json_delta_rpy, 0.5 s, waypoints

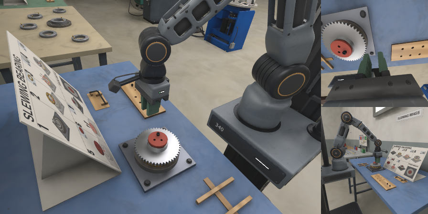R 407 -154 115, 0 0 -100, 0 -100 0, 20. Base. Camera 652 214 482, -47 -61 -63, -83 55 8

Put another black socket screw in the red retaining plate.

{"arm": {"position": {"x": -48.0, "y": -196.6, "z": -26.5}, "rotation": {"roll": -0.2, "pitch": 0.0, "yaw": -0.6}}, "base": {"forward": -0.1, "left": 0.0, "turn_left": 0.0}}
